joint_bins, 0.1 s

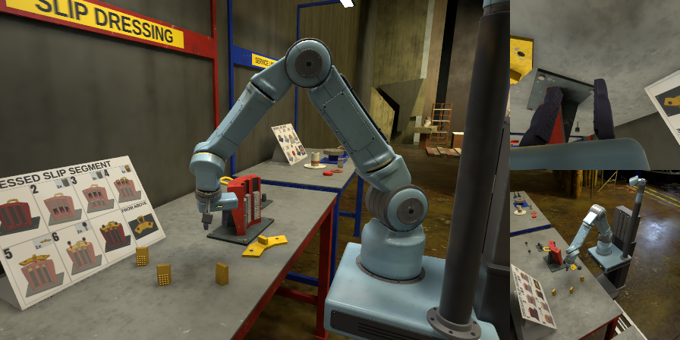R joints -33 31 -14 111 -21 39 65, 525 146 108, 17 -17 -97, 72 70 0, 40. Torso joints 479. Base. Camera 66 818 440, 41 -88 -22, -91 -42 0

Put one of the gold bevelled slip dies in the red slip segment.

127 140 128 107 129 141 130 142 128 128 128 128
